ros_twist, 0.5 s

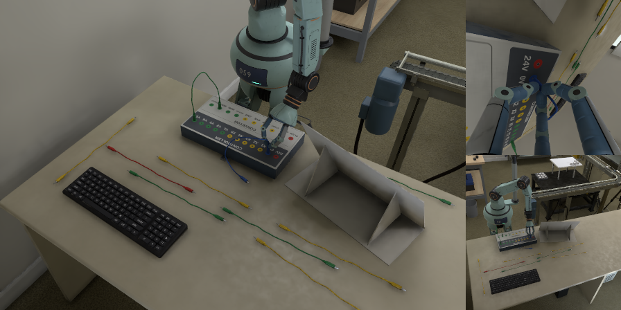R 373 255 94, 65 -11 -75, 73 -17 66, 5, tips 0 -17 147, 9 0 142, -6 0 141. Base. Camera 1336 759 1147, -58 -39 -71, -56 83 0

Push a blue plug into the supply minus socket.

twist: {linear: {x: 0.001, y: 0.000, z: -0.002}, angular: {x: 0.00, y: 0.00, z: 0.00}}
gripper: {position: 0.001}
thumb: {thumb_x: 0.000, thumb_y: 0.000, thumb_z: 0.000}
index: {index_x: 0.026, index_y: 0.013, index_z: 0.022}
middle: {middle_x: -0.023, middle_y: 0.013, middle_z: 0.023}
cmd_vel: {linear: {x: 0.000, y: 0.000}, angular: {z: 0.000}}
